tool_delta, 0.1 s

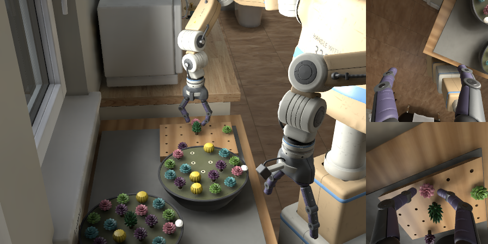R 28 919 1498, 0 100 0, 93 0 -37, 43, tips 0 -30 146, 0 30 146. L 208 683 757, 0 100 0, -47 0 88, 126, tips 0 75 146, 0 -74 147. Base. Camera 982, -1 53 85, 100 2 0

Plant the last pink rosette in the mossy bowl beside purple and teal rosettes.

R500500503500500500501t500501500 L500500500 B500500500
